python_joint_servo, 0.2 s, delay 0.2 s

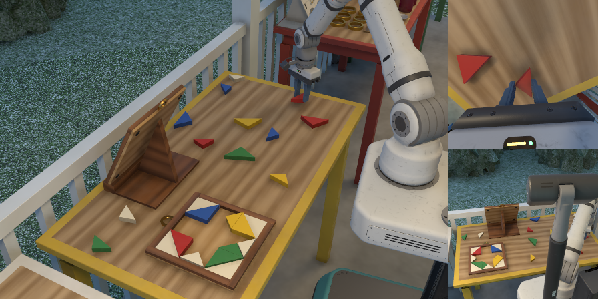R joints 47 43 100 0 36 -105, 436 -403 41, 0 0 -100, 84 -54 0, 33. Torso joints 505. Base. Camera 142 1140 960, 29 -75 -60, -94 -35 -1
arm.servo_j([0.820, 0.756, 1.754, 0.002, 0.633, -1.824])
arm.gripper.move(0.033)
torso.move(0.505)
base.move(0.000, 0.000, 0.000)

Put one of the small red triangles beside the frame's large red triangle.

arm.servo_j([0.752, 0.642, 1.856, 0.001, 0.642, -1.784])
arm.gripper.move(0.029)
